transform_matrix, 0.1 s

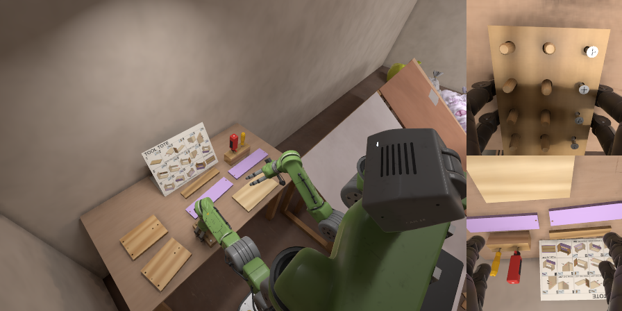R 489 -217 282, 55 -3 -84, 5 100 0, 126, tips 18 -74 147, 18 74 147, -18 74 147, -18 -74 147. L 536 105 21, 0 0 -100, 0 -100 0, 84, tips 18 52 147, 18 -48 147, -18 -48 147, -18 51 146. Base. Camera 114 383 1158, 47 -49 -74, -70 -72 3
right matrix: -0.835 0.049 0.548 0.489 0.040 0.999 -0.028 -0.217 -0.549 -0.002 -0.836 0.282; gripper: 0.126; thumb: 0.018 -0.074 0.147; index: 0.018 0.074 0.147; middle: -0.018 0.074 0.147; ring: -0.018 -0.074 0.147
left matrix: 1.000 -0.002 0.001 0.536 -0.002 -1.000 -0.003 0.105 0.001 0.003 -1.000 0.021; gripper: 0.084; thumb: 0.018 0.052 0.147; index: 0.018 -0.048 0.147; middle: -0.018 -0.048 0.147; ring: -0.018 0.051 0.146
base: 0.000 0.000 0.000

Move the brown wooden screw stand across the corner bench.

right matrix: -0.840 0.152 0.520 0.492 0.144 0.988 -0.057 -0.221 -0.522 0.027 -0.852 0.269
left matrix: 1.000 -0.002 0.001 0.536 -0.002 -1.000 -0.003 0.106 0.001 0.003 -1.000 0.021; gripper: 0.080; thumb: 0.018 0.053 0.147; index: 0.018 -0.049 0.147; middle: -0.018 -0.049 0.147; ring: -0.018 0.052 0.147
